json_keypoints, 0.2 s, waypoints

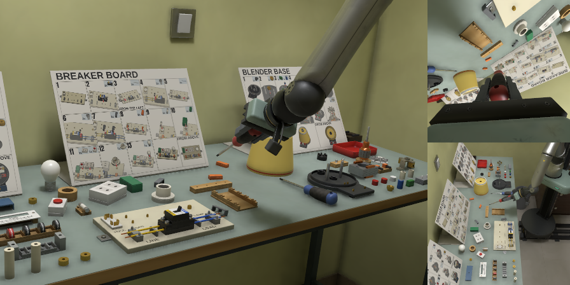R 586 -95 188, 45 -69 -57, 89 30 34, 33. Camera 601 1122 500, 5 -96 -27, -99 -7 9
{"arm": {"points": [531.8, -11.7, 255.8, 561.9, -102.6, 178.8, 609.1, -86.9, 196.9]}}

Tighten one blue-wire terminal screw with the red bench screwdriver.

{"arm": {"points": [553.5, -3.0, 274.6, 591.1, -84.1, 193.9, 609.5, -80.7, 201.6]}}
